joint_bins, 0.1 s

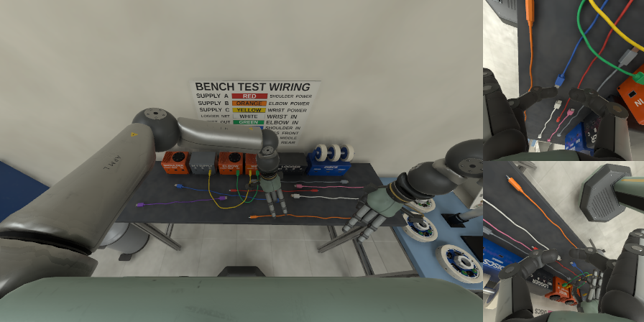R joints 97 94 -103 129 -77 2 -20, 345 -400 163, 5 17 -98, -82 58 6, 15, tips 0 -17 129, 23 100 131, 0 16 131, -23 96 135. L joints 85 -2 -107 83 -62 -1 8, 462 -129 70, -1 -18 -98, 97 23 -6, 15, tips 0 17 129, 23 -103 129, 0 -16 130, -23 -102 129. Torso joints 846. Base. Head 0 51. Camera 131 -3 707, 63 0 -78, 0 -100 0

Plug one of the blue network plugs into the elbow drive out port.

128 128 128 128 128 128 128 31 128 128 128 128 128 128 128 128 128 128 128 128 127 124 124 122 131 131 114 31 128 128 128 128 128 128 128 128 128 128 128 128 128 128 128 128 128 128
